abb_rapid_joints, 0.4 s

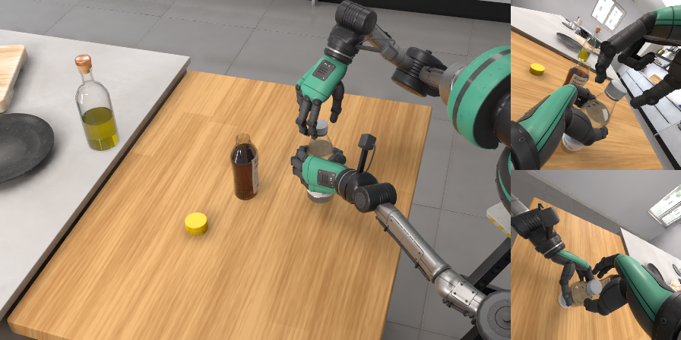R joints -19 60 66 134 90 -99 4, 319 -384 209, -1 -1 -100, 96 29 -1, 51, tips 15 14 124, 23 80 125, 6 80 125, -10 41 65, -22 39 59. L joints 69 -9 -85 82 -134 21 -86, 314 -398 123, -50 -80 -34, -85 53 0, 47, tips 16 -16 124, 20 -78 125, 4 -80 125, -12 -81 121, -28 -77 109. Torso joints 255. Camera 879 514 1028, -31 -68 -66, -89 45 -5
T_ROB_R: MoveAbsJ [-18.9,59.7,66.3,134.2,90.2,-98.6,3.9], vmax, fine, tool0;
T_ROB_R: g_MoveTo 51.4;
T_ROB_R: Set_thumb [14.8,13.6,124.4];
T_ROB_R: Set_index [23.5,80.2,124.9];
T_ROB_R: Set_middle [6.1,80.0,125.4];
T_ROB_R: Set_ring [-9.6,40.8,64.9];
T_ROB_R: Set_little [-21.6,39.2,59.2];
T_ROB_L: MoveAbsJ [69.2,-9.2,-85.3,82.4,-134.1,21.2,-85.8], vmax, fine, tool0;
T_ROB_L: g_MoveTo 47.5;
T_ROB_L: Set_thumb [16.2,-16.1,124.1];
T_ROB_L: Set_index [20.1,-77.6,125.1];
T_ROB_L: Set_middle [4.4,-79.6,125.4];
T_ROB_L: Set_ring [-12.0,-80.9,121.3];
T_ROB_L: Set_little [-27.9,-77.4,109.4];
Set_torso [254.6];

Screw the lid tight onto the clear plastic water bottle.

T_ROB_R: MoveAbsJ [-16.5,61.6,62.9,127.3,100.1,-99.2,-14.8], vmax, fine, tool0;
T_ROB_R: g_MoveTo 51.2;
T_ROB_R: Set_thumb [14.4,13.1,124.5];
T_ROB_R: Set_index [23.5,80.0,124.9];
T_ROB_R: Set_middle [6.1,79.8,125.4];
T_ROB_R: Set_ring [-9.6,39.8,65.9];
T_ROB_R: Set_little [-21.7,39.3,59.1];
T_ROB_L: MoveAbsJ [69.2,-9.2,-85.2,82.6,-133.9,21.6,-85.6], vmax, fine, tool0;
T_ROB_L: g_MoveTo 32.6;
T_ROB_L: Set_thumb [19.2,-54.1,112.1];
T_ROB_L: Set_index [19.4,-58.0,121.0];
T_ROB_L: Set_middle [4.1,-67.7,122.2];
T_ROB_L: Set_ring [-11.6,-74.1,120.3];
T_ROB_L: Set_little [-26.7,-75.3,109.7];
